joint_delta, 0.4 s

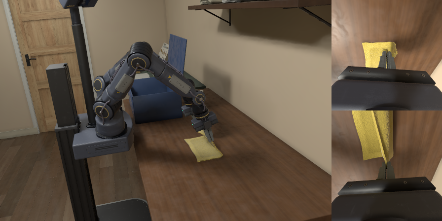R joints 31 32 15 100 -42 32 -80, 510 -362 108, 28 0 -96, 96 0 28, 3. L joints -46 68 -16 72 -12 45 136, 522 -125 91, 21 1 -98, 98 0 21, 3. Torso joints 546. Base. Camera 73 -1558 711, 18 93 -33, 97 -22 -8

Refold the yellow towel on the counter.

R493483425604425331565499 L447505462582485401558498 B500500500
